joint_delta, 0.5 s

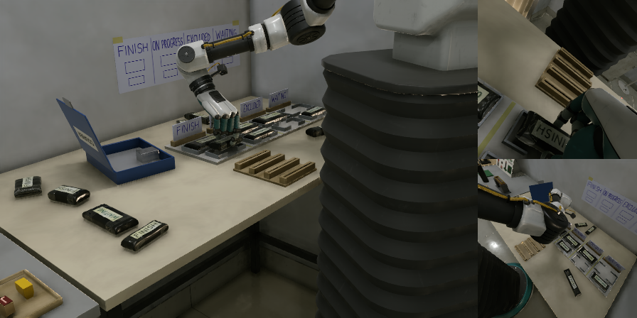R joints -5 56 76 85 -102 -132, 221 -512 45, 0 0 -100, -51 86 0, 19, tips 15 23 124, 16 69 125, 6 45 63, -10 43 56, -22 41 51. Torso joints 449. Base. Camera 549 689 476, -27 -89 -37, -95 30 -3

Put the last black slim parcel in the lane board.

R515484479483495485485t502522494i503479493m500500500r500499500l501500500 B500500500
